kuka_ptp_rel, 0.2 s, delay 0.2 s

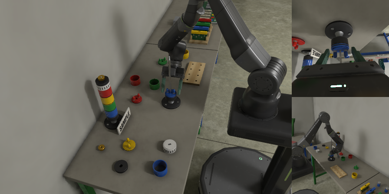R joints 17 49 92 47 65 41, 467 -14 77, -2 70 -72, -100 -3 0, 72. Torso joints 520. Base. Camera 200 856 911, 31 -66 -69, -94 -34 -10

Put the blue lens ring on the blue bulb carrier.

PTP_REL {A1 1.50, A2 0.06, A3 -0.85, A4 -1.13, A5 1.27, A6 -0.06}
GRIP(75.0)
